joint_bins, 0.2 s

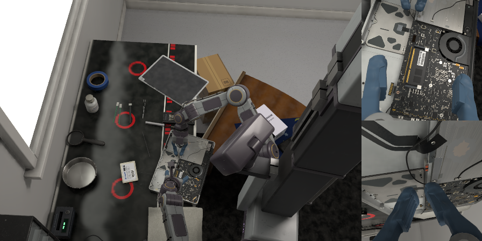R joints 135 45 19 98 18 -50 58, 398 -242 42, -6 58 -81, -100 -10 1, 8. L joints 110 16 74 95 29 -25 92, 379 -94 110, -6 -71 -70, -100 9 0, 72. Torso joints 305. Base. Camera 301 486 1491, 7 -53 -85, -98 -20 4

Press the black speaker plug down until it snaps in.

127 128 128 126 128 127 127 32 128 128 128 128 128 128 128 255 128 128 128 128
